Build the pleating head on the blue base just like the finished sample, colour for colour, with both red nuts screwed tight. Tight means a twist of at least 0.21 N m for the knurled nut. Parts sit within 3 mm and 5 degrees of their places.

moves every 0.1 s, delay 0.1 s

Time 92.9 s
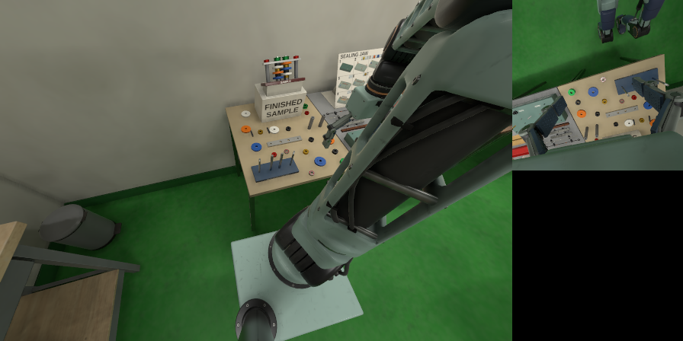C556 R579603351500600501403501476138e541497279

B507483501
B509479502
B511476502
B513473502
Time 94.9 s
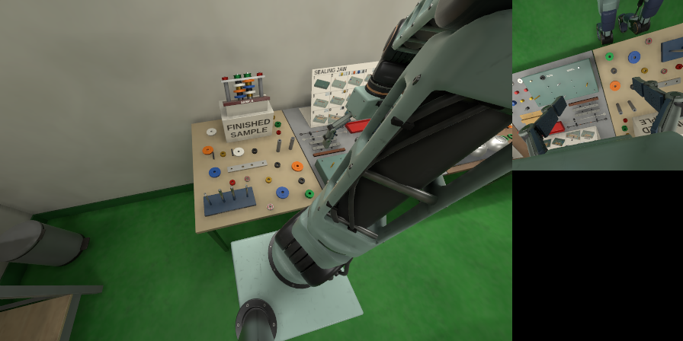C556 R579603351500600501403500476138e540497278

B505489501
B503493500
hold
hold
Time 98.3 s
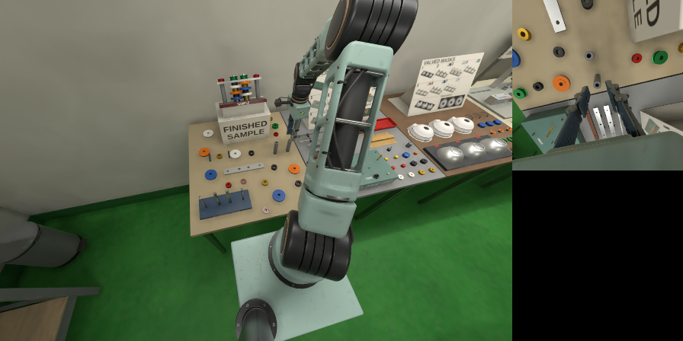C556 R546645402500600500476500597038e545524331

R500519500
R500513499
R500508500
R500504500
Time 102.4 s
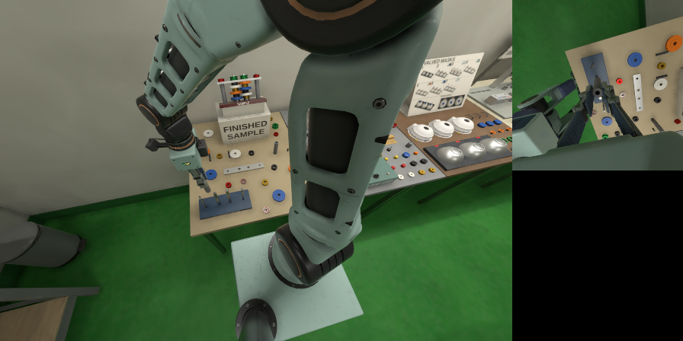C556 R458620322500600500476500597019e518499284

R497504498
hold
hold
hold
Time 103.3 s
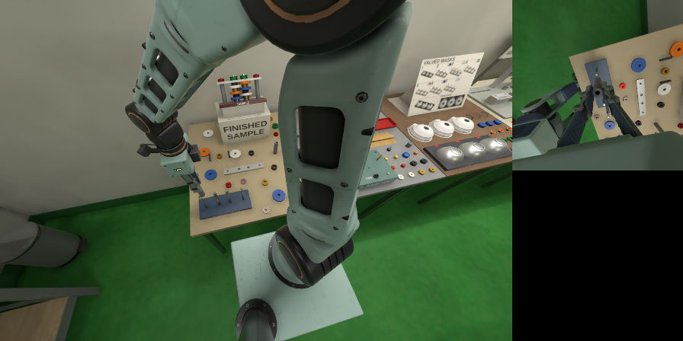C556 R453622320500600500476500597019e515500287

R496506498
R499505500
R500506500
R500508500
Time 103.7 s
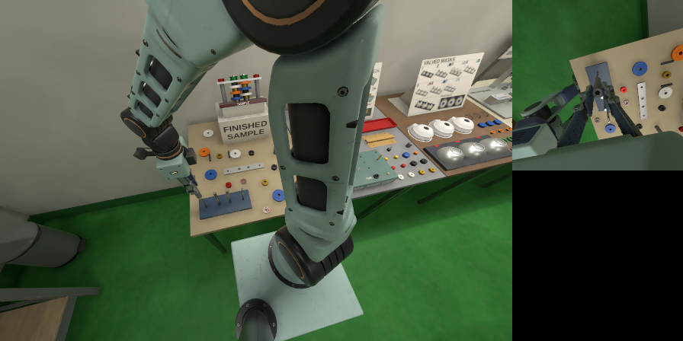C556 R450625319500600500476500597019e513501289

R500514500
R500520500e493506514
R500526500
R500530500
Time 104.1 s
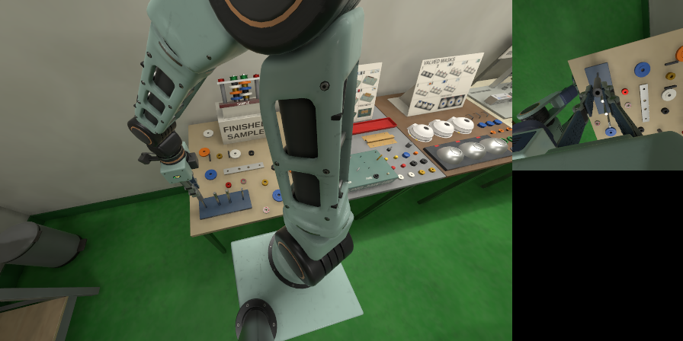C556 R450631319500600500476500597019e511502293

R500531500
R501530500
R500525500
R500520500
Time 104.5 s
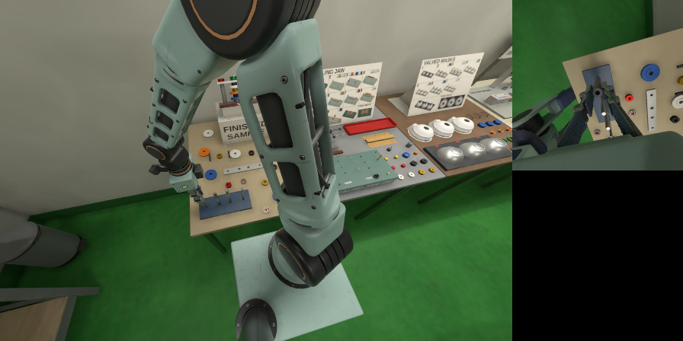C556 R451645319500600499476501597019e504507300

R500514500
R500509500
R500504500
hold
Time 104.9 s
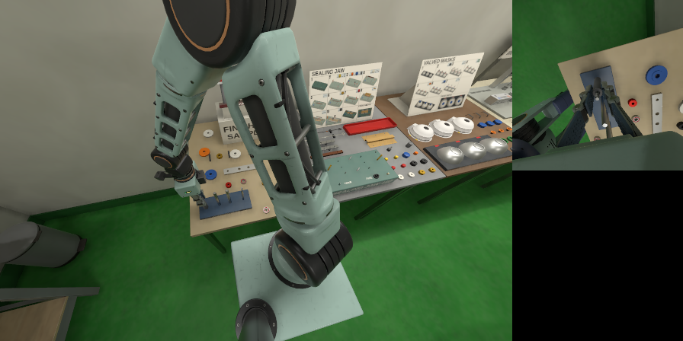C556 R450651319500600500476500597019e499510303

hold
R500501500500500500519
hold
hold
hold
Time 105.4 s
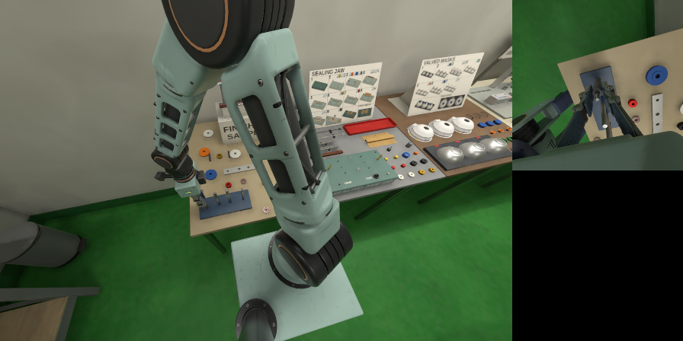C556 R450652319500600500476500597025e499510303

hold
hold
R500495500
R501487500
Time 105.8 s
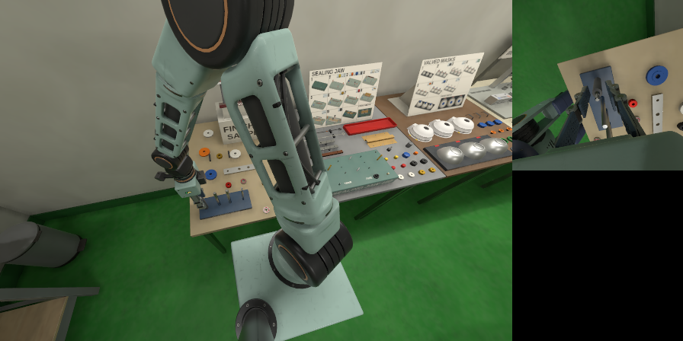C556 R450652319500600500476500597038e499510303

R503479503
R507472506
R512472512
R517477517
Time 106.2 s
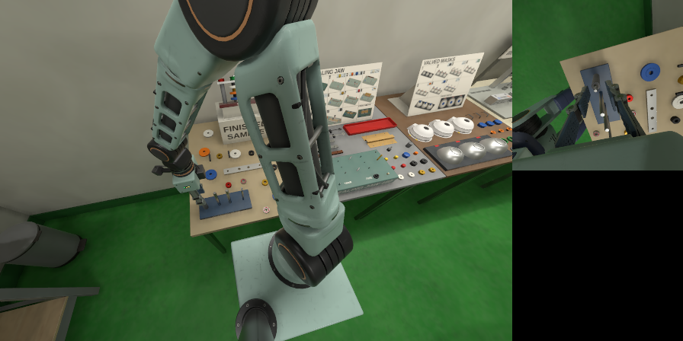C556 R452643320499600500476500597038e505506299

R523483523
R529486529
R534489533e520497502
R536492536
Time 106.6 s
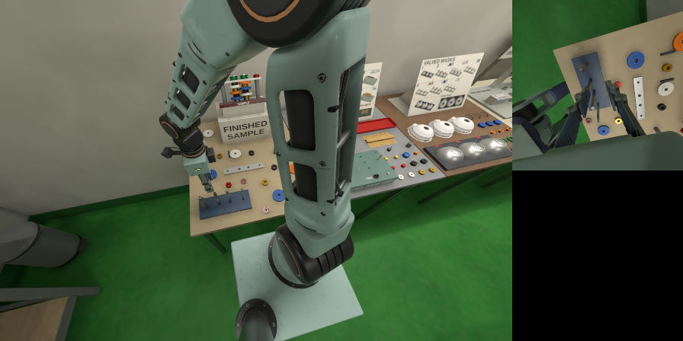C556 R462634331499600500476500597038e514502296

R538496538
R537499537
R538501537
R538503536
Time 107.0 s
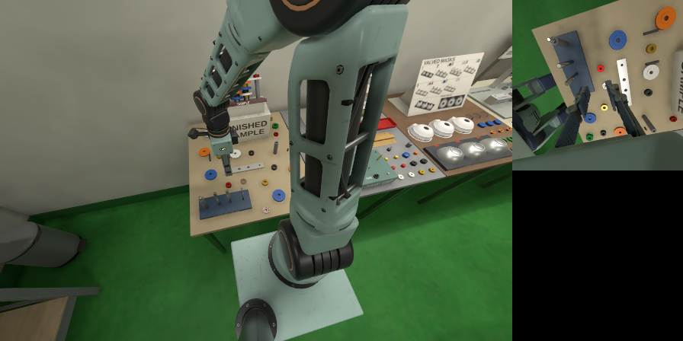C556 R478632347499600500476500597038e522502299

R538504537
R537504537
R537504537
R537504537
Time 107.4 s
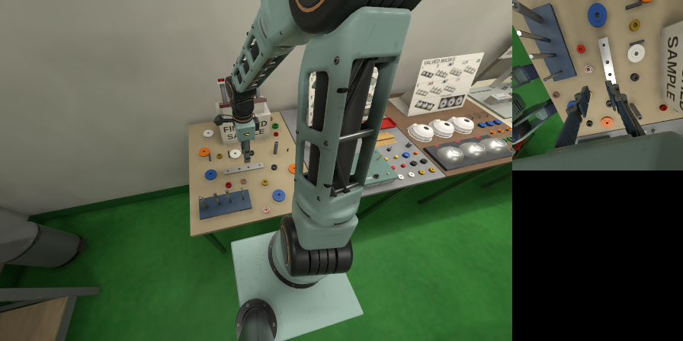C556 R495633364500600500476500597038e526505306

R537504537e516511521
R538504537
R537504537500500500500
R536504536
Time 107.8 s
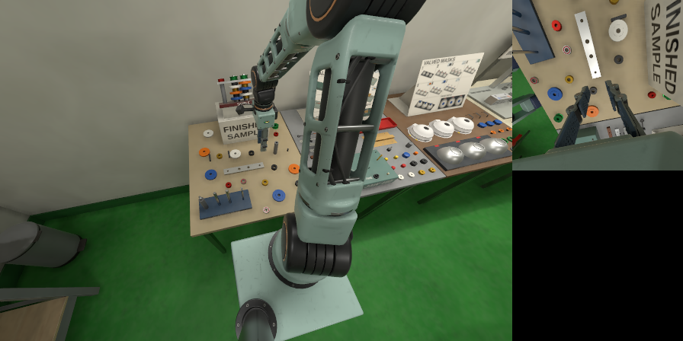C556 R512635381500600500476500597038e533510316

R533504533
R527505527
R519507519
R511509510
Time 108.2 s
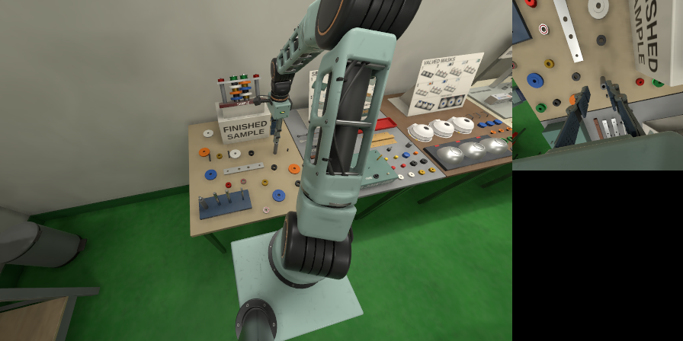C556 R526637395500600499475501597038e539517325

R504507504
R501503502
hold
hold
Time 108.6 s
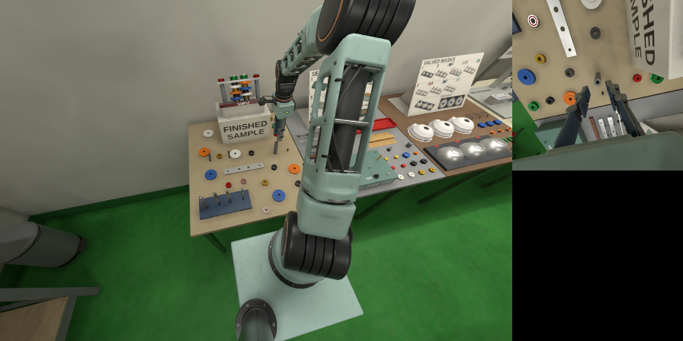C556 R529640398500600499476501597038e540519327

hold
R499506500
R499514500
R499521500
R499524500
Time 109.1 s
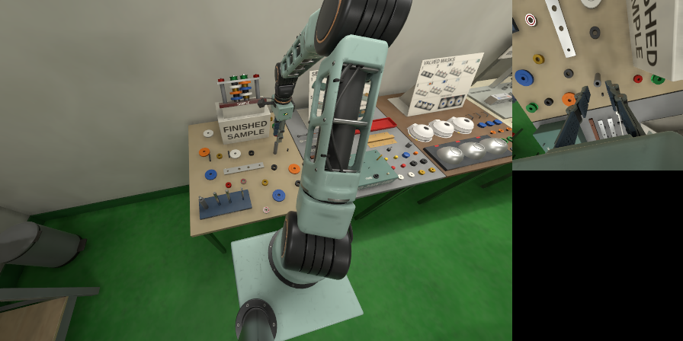C556 R529642398500600500476500597038e540520329

R499523500e503511510
R500518500
R501513500
R500509500
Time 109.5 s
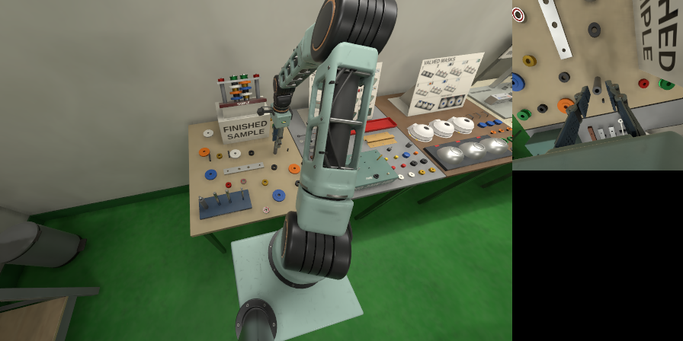C556 R529652398500600499476501597038e540525333

hold
hold
R500500500
hold
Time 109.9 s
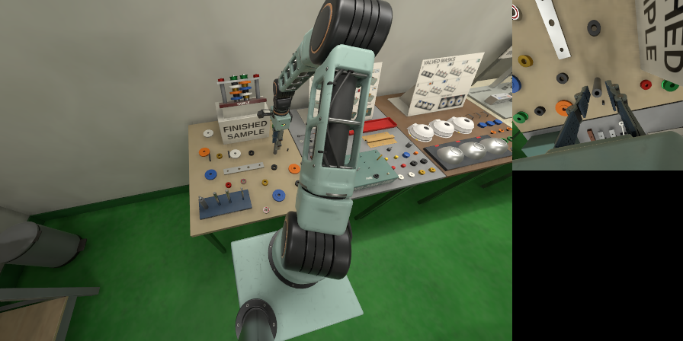C556 R529655398500600500476500597038e540526334

R500500500500500500471
hold
hold
hold
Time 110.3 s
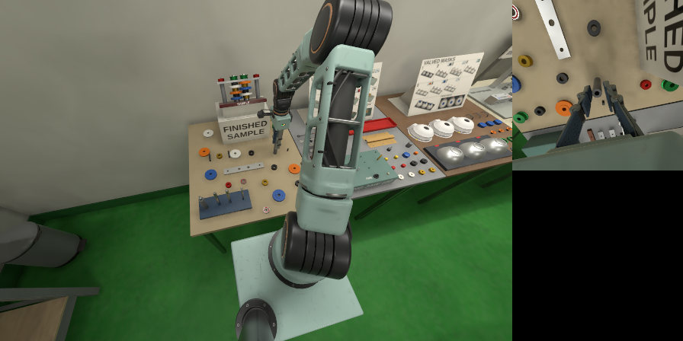C556 R529655398500600500476500597022e540526334

hold
hold
hold
Re490498500
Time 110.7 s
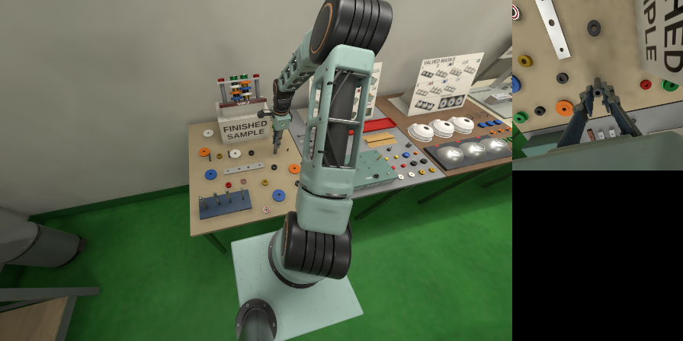C556 R529655398500600500476500597019e540526334

Re479497500
Re474498500
Re474499500
Re474500500
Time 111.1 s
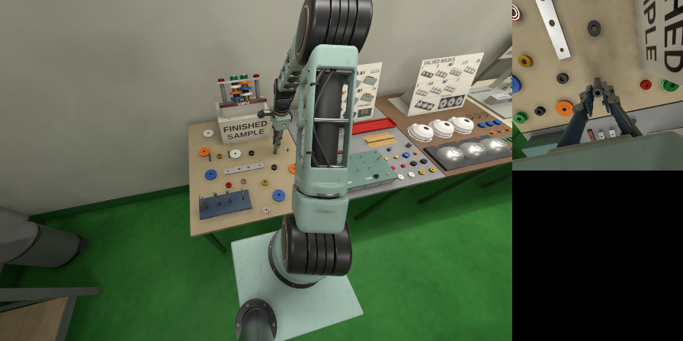C556 R529655398500600500476500597019e533525334

Re474502500
R500500500500501500500e474503499
Re473504500
R500499500e476503499
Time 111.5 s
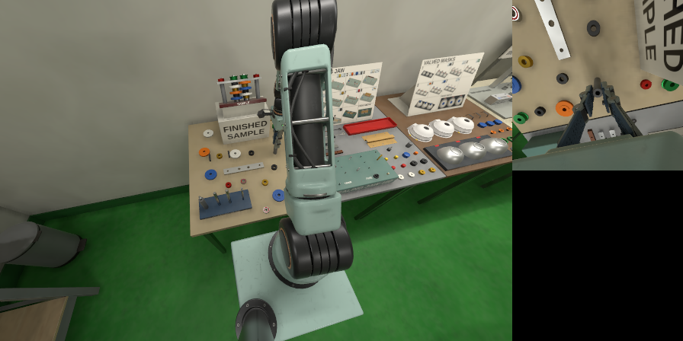C556 R529655398500600500476500597019e522526334

R500491500e485499496
R500482498
R497473492
R492469484
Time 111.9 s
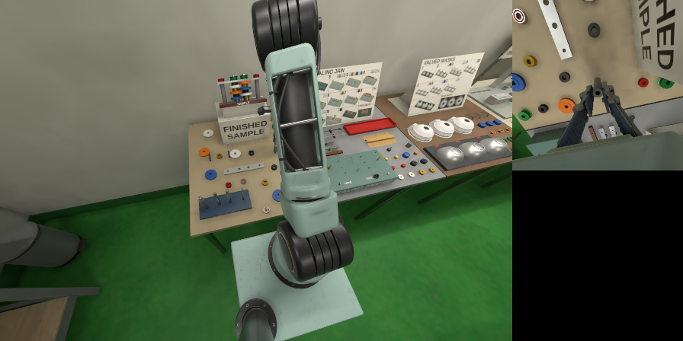C556 R528649397500600500476500597019e515525331

R485471474
R480476463
R477480457
R477484456
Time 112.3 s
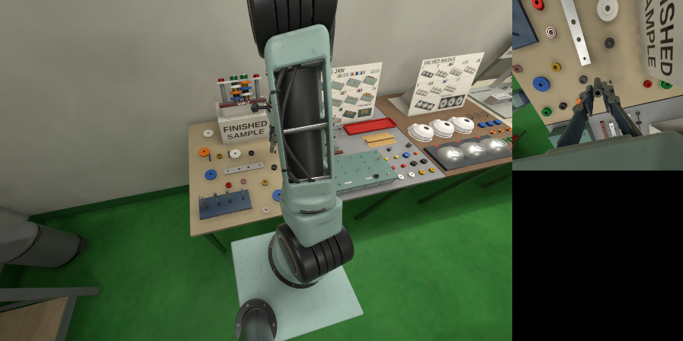C556 R522639386500600501476499597019e514514318

R476486456
R476486455
R477485456
R476485456
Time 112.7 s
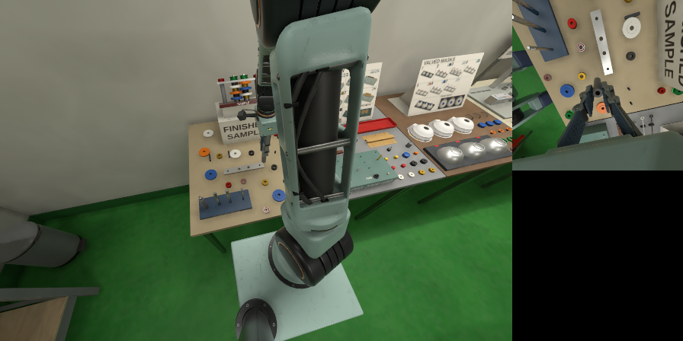C556 R511631364500600501476499597019e515504300

R476485456
R476486456
R477486457
R479487460499499499500
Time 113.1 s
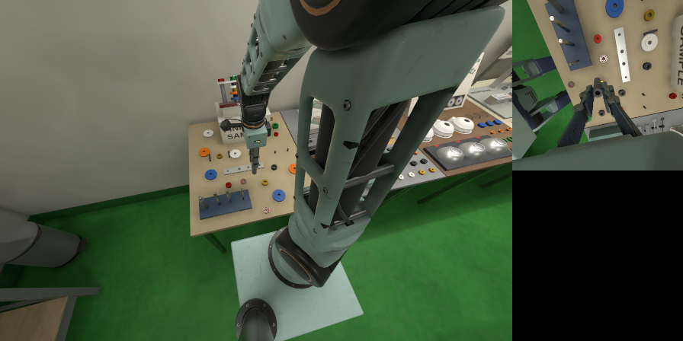C556 R500624345500600501476499597019e522498283

R482491466
R485495474499500500500
R491501484
R495505491
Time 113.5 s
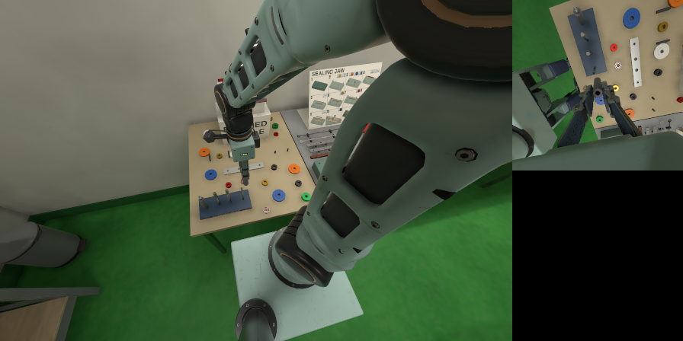C556 R493621331500600500476500597019e530496273

hold
hold
hold
hold
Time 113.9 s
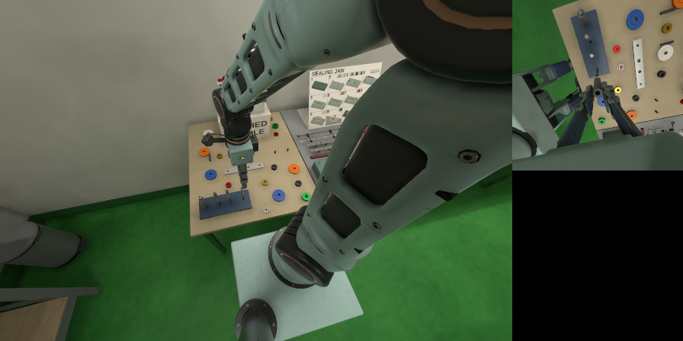C556 R492622329500600500476500597019e530496273

hold
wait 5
R494501499
R490502499
R492504500
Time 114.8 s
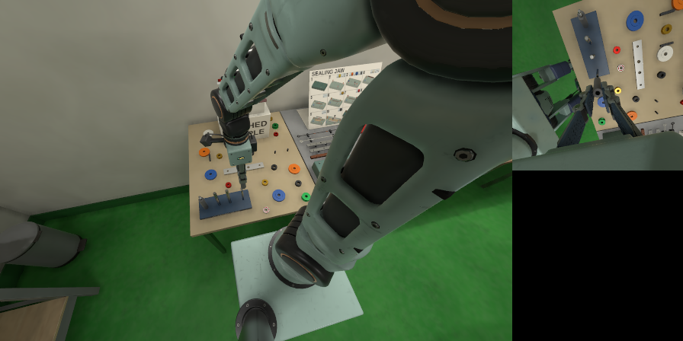C556 R491622329500600500476500597019e529496273

R496506500
R499506500
R500507500
R500511500
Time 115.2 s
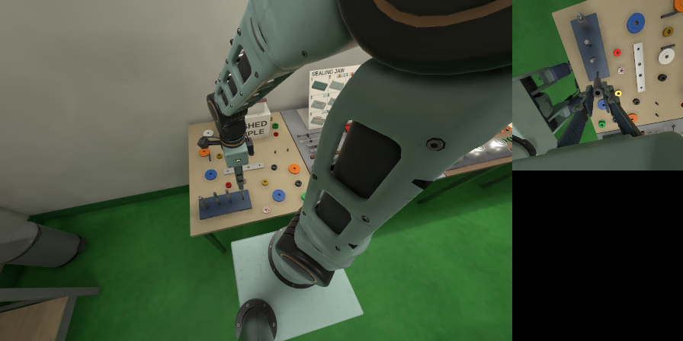C556 R489625329500600500476500597019e526496275

R500517500
R500525500
R500531500
R500533500
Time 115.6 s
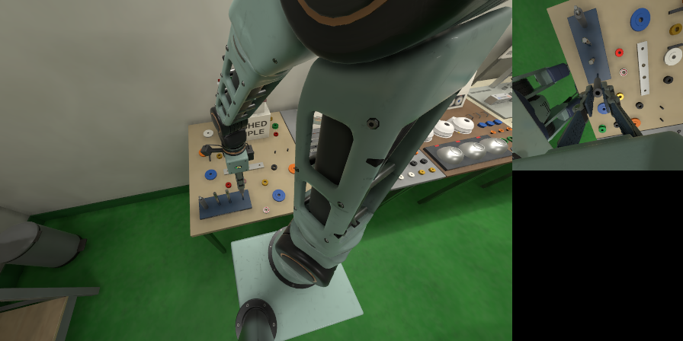C556 R489634329500600499476501597019e521497279

R500532500
R500526500
R500521500e481508515
R500515500e486507510
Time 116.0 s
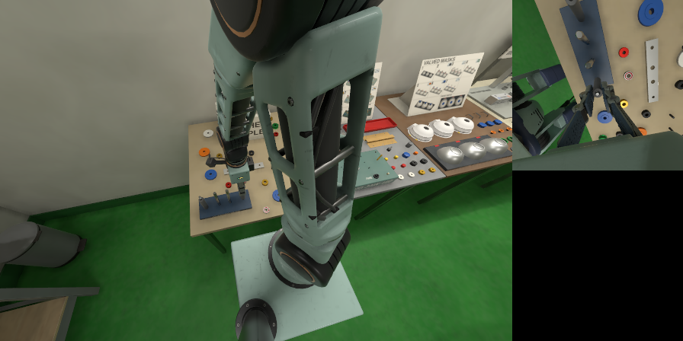C556 R489647329500600500476500597019e510501289

R499510500
R499505500
hold
hold
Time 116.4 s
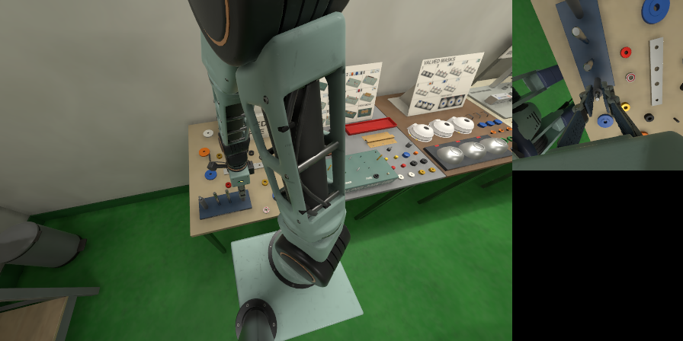C556 R489651329500600500476500597019e506503292

R500500500500500500527
hold
hold
hold
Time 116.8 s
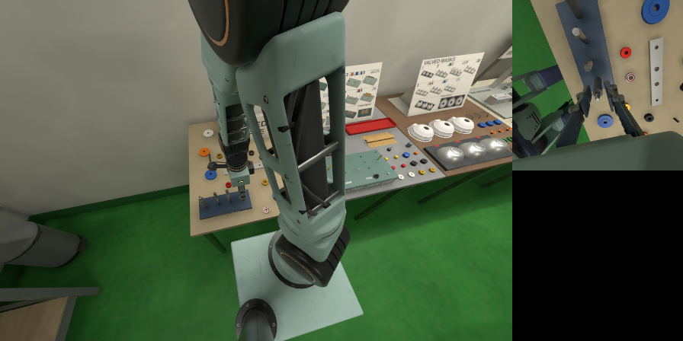C556 R489651329500600500476500597038e506503292

hold
hold
R500498500
R500492500
R500484501
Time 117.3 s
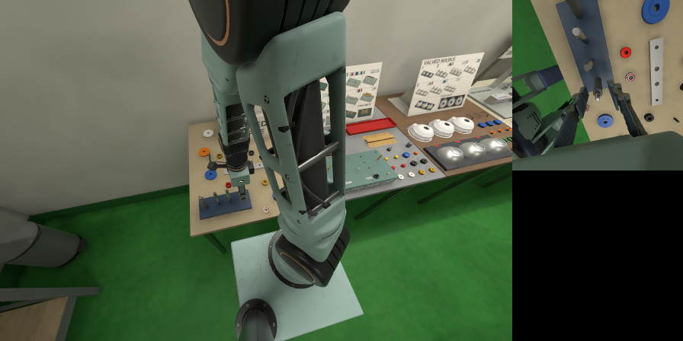C556 R489651329500600500476500597046e506503292

R500473504
R500467508
R500470517
R500481525
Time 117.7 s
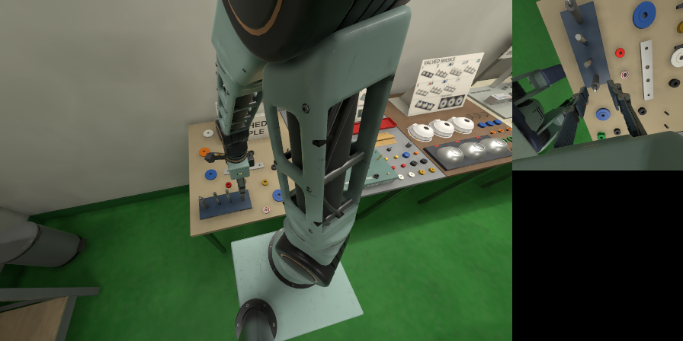C556 R489640331500600500476500597046e514499284

R501498530
R501514530
R500527528
R500535524
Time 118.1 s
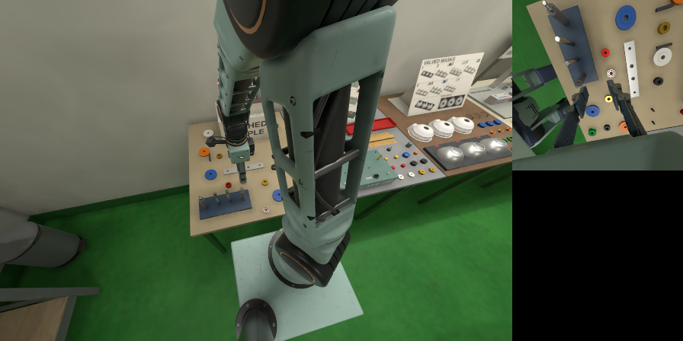C556 R490638343500600500476500597046e511501290

R500534519
R501529514
R500520508501500501500
R500513504
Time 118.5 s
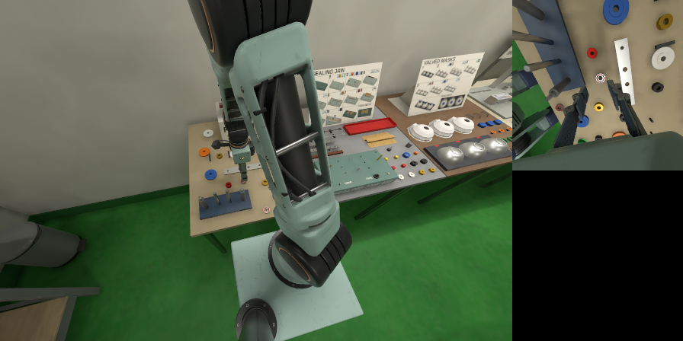C556 R490652352501600499476501597046e502510304

R500506501
hold
hold
R500500500
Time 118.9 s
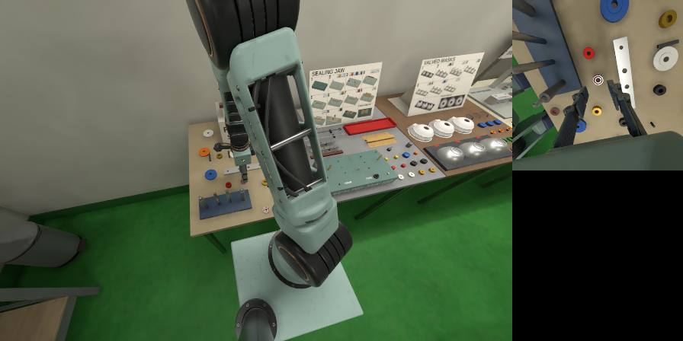C556 R490656353500600500476500597046e501511307

hold
R500503500
R499508500
R498515501
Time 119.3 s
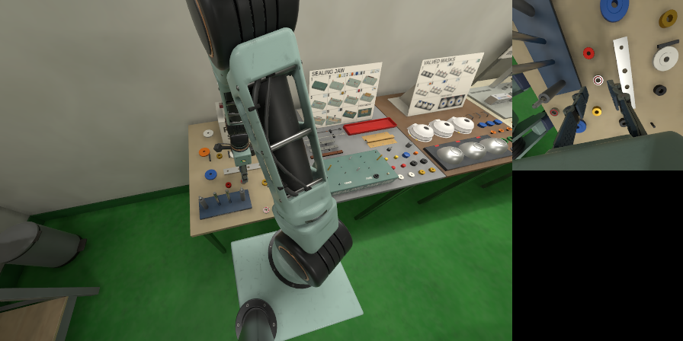C556 R490657353500600500476500597046e501512308

R497519501
R498520501
R499517500
R500514499
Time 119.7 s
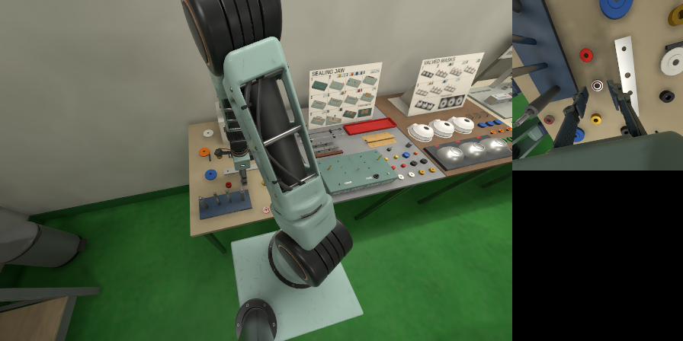C556 R489665353500600500476500597046e498516313

R500509500
R500505500
R500502501
hold
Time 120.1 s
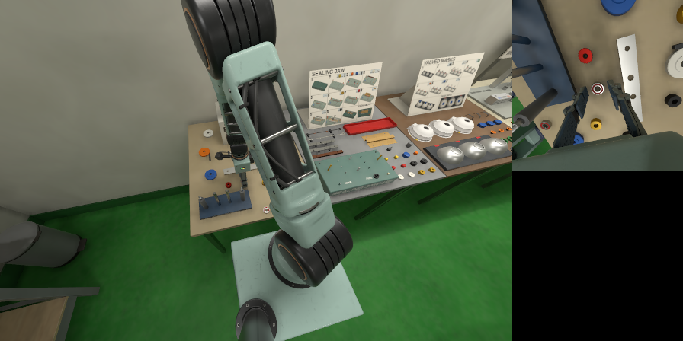C556 R489669353500600500476500597046e497519316

R500500500
hold
R500500499500500500470
hold
hold
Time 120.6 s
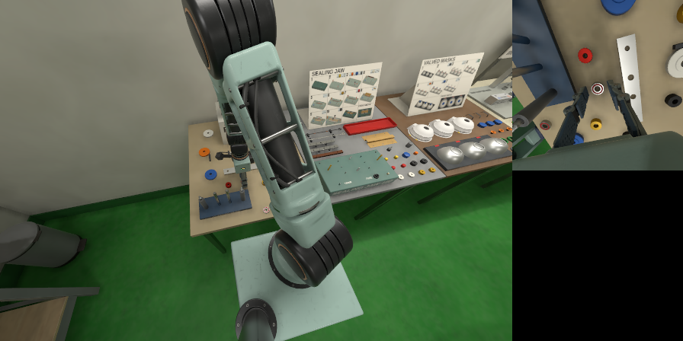C556 R489669353500600500476500597042e497519316

hold
hold
hold
R500496500
